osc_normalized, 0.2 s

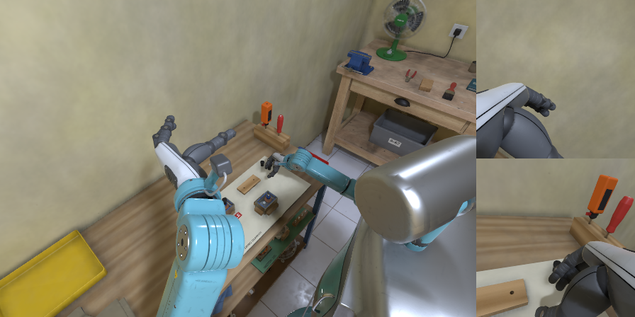R 491 -415 82, 37 25 -89, 53 -85 -2, 36, tips 15 21 124, 21 73 125, 4 72 126. L 449 62 705, 16 -98 -8, -99 -17 2, 96, tips 15 12 123, 21 -106 124, 4 -106 125. Base. Camera 198 357 1021, 35 -60 -72, -88 -48 -3

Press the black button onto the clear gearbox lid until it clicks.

[0.071, -0.190, -0.067, 0.073, -0.159, -0.282, 0.24, 0.000, 0.000, 0.000, 0.000, 0.000, 0.000, 0.000, 0.000, 0.000, 0.000, 0.000, 0.000, 0.000, 0.000, 0.000, -1.00, 0.000, 0.000, 0.000, 0.000, 0.000, 0.000, 0.000, 0.000, 0.000, 0.000, 0.000, 0.000]
